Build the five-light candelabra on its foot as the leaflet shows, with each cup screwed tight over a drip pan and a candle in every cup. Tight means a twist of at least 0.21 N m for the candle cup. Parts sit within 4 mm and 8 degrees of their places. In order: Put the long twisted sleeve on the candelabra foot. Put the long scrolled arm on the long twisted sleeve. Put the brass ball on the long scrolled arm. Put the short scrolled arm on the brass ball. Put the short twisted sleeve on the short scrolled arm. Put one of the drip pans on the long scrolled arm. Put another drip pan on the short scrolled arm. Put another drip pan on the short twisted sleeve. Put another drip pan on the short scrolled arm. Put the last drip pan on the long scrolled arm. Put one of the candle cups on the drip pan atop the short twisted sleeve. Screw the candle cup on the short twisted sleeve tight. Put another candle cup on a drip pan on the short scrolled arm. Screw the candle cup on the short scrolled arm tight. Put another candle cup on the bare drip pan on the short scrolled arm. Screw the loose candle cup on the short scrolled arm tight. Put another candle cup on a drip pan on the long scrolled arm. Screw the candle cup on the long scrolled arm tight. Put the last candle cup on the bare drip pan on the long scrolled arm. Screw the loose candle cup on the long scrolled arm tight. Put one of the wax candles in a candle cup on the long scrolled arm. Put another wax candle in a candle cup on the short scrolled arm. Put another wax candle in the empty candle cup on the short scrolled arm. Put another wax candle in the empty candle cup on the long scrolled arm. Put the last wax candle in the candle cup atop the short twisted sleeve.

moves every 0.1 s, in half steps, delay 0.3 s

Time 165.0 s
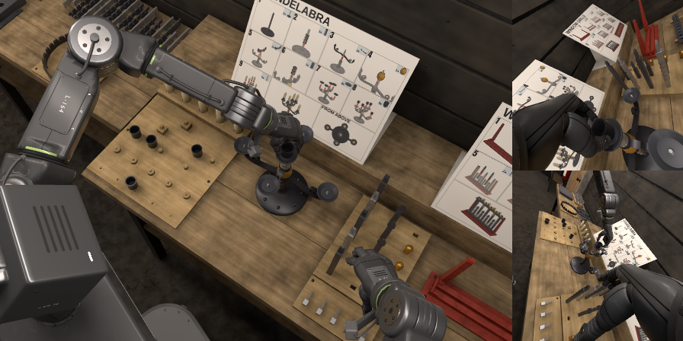C563 R547715306499600500482499598081t513490603i518589604m503589605r489590602l476588586e526665214 L518740391501600501402501481012t515477604i512442605m505462553r491464547l482465542e426671405

L495498503500512500500
L493498502500514500500
L496500502500496500500t494473488
hold
hold
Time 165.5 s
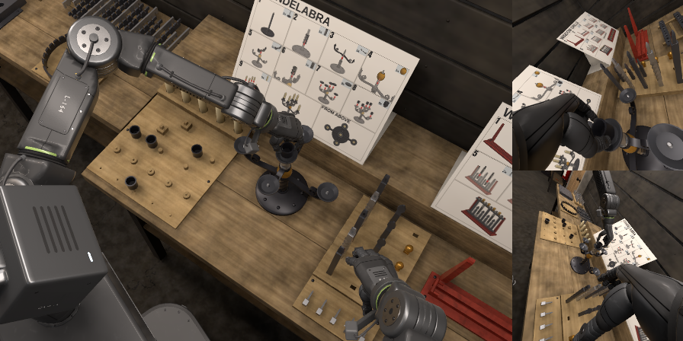C563 R547715306499600500482499598081t513490603i518589604m503589605r489590602l476588586e526664214 L518740391500600500401500489012t515477604i512441605m505462553r491464547l482465542e425672405

L496498502
Lt497473489i506532485
L496498502500504500500
L496498502500510500500
L496498502500516500500
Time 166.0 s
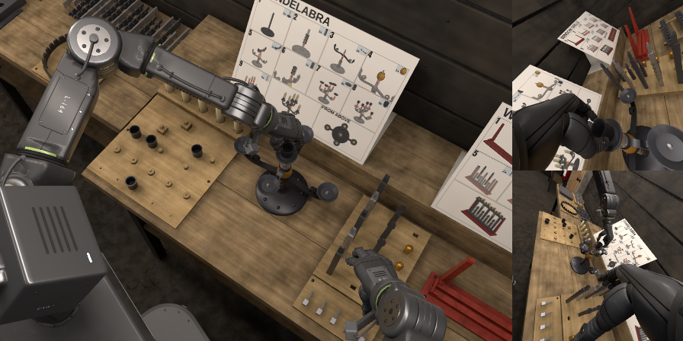C563 R547715306499600500482499598081t513490603i518589604m503589605r489590602l476588586e526664215 L518740391501600500401501486013t512477604i512442605m505462553r491464547l482465542e425672405

L496498502500518500500
L496498502500520500500
L496498502500520500500
L496500502500520500500
L496500502500520500500
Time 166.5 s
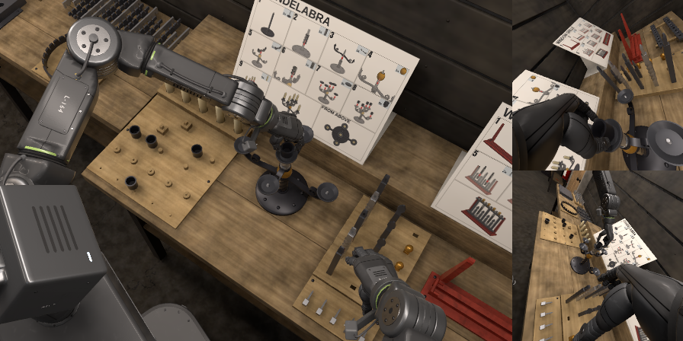C563 R547715306499600500482499598081t513490603i518589604m503589605r489590602l476588586e526664215 L519740391501600501400501498013t512477604i512442605m505462553r491464547l482465542e425673406

L496498502499518499500
hold
hold
hold
L494498500500502500500
